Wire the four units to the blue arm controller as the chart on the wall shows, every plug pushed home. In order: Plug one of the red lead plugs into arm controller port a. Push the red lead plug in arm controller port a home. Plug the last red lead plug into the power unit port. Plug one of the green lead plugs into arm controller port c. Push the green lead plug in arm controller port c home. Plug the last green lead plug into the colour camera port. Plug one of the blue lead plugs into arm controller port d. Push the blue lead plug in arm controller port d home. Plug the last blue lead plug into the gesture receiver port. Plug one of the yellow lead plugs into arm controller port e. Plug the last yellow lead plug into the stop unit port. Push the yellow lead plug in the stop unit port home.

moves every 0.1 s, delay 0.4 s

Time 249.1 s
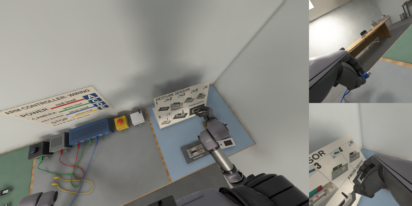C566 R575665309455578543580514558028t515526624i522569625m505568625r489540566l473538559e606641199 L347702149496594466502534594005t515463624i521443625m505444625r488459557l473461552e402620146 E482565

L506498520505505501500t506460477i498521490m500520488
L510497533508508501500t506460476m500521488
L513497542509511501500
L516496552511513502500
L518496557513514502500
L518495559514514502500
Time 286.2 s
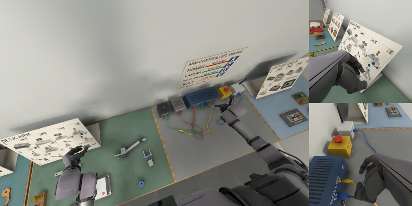C566 R630695333459578547590543507012t515528608i523565609m505544573r489540566l473538559e633621230 L398665251511578562599486500024t515473624i522434625m505433625r489460566l473462560e437640143 E482565

R500500499
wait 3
R493500496501497495500
R486500491502495489500
R476501484503492482500
R469501480504489476500
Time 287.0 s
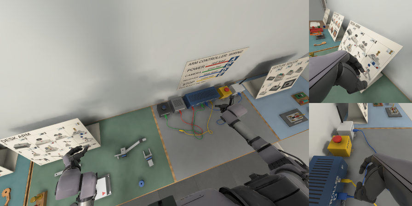C566 R630695332459578546590543507012t515528608i523565609m505544574r489540566l473537559e633621230 L398665251511578562599486500024t515473624i522434625m505433625r489460566l473462560e437640143 E482565

R465501477505488473500
R464501476505488472500
R463501476505487473500
R463502476504485474500
R462503474503483475500
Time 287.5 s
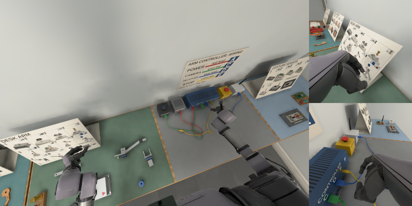C566 R621695325476586546597515521012t516528608i523565609m505544574r489540566l473537559e626630221 L398665251511578562599486500024t515473624i522434625m505433625r489460566l473462560e438640143 E482565

R461503472502480477500
R461503472500477481500
R461504472497475484500
R461504472494473487500
R462504473492472490500
